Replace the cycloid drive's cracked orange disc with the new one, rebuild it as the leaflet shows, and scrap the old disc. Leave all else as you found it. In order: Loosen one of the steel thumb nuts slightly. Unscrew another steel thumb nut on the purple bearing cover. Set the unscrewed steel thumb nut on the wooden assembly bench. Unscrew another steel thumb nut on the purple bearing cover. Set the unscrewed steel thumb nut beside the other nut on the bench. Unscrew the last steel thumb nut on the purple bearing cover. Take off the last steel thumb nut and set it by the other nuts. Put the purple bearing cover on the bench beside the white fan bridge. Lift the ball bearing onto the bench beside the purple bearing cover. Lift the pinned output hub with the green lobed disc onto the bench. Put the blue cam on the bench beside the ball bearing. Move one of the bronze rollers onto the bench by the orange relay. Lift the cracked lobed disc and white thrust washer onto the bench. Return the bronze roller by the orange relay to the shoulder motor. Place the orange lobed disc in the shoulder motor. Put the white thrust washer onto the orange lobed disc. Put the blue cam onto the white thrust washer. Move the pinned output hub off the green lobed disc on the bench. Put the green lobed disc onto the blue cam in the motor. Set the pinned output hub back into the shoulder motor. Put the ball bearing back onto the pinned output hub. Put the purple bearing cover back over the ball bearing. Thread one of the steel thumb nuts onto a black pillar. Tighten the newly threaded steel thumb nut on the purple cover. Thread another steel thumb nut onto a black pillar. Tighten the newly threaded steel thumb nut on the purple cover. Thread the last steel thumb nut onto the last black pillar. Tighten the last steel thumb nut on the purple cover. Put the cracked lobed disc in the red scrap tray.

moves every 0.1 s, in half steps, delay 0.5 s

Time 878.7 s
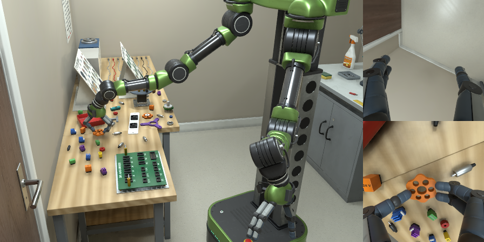C526 R397707650504600499600496491043t500469629i512529631m488529631e495634674 L564679443485588455588533535126t500575645i512426647m488426647e591649538

R502446503e494442499 L501446502e496446498
R502448503e494442499 L501446502e496448498
R504446502e496444498 L501446504e496448498
R504450502e493442497 L501448504e497448499
R504448502e493440497 L502448503e497448499
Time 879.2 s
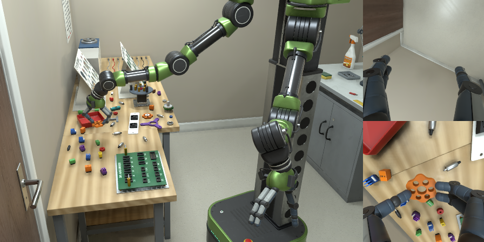C526 R398694650503600499600497491043t500469629i512529631m488529631e495624674 L564666443485588454588533535126t500575645i512426647m488426647e591638538

R502448503e493438497 L501448502e499446498
R502444503e493440497 L501446502e498446497
R502446503e493440497 L501446502e496446498
R502446503e493442497 L502446503e496446498
R504448502e493440497 L502448503e497448499
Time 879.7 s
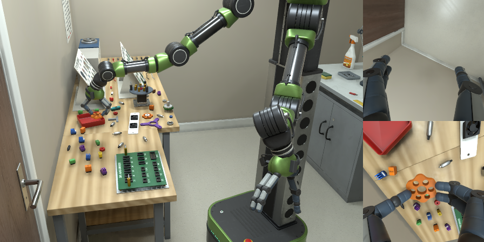C526 R398683650504600499600496491043t500469629i512529631m488529631e495613674 L564655443485588455588533535126t500575645i512426647m488426647e590627538

R504448502e493440497 L502446503e497446499
R504448502e493438497 L501446502e496446498
R502452503e493438497 L501452502e497446499
R502462503e491438497 L501462502e498452501
R502476503e491454497 L501476504e498468501
